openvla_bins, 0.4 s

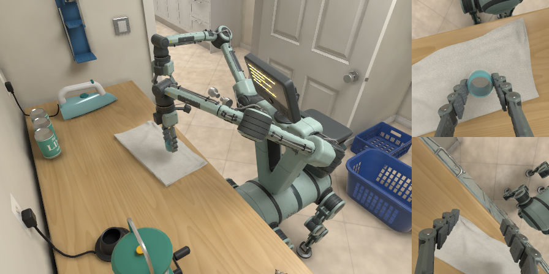R -183 -194 1282, 1 79 62, 92 23 -31, 80. L -138 27 1098, 3 79 62, 54 51 -68, 45. Camera 1663, -1 -79 -62

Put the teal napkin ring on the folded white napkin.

128 128 128 128 128 128 176 103 130 162 128 128 128 67
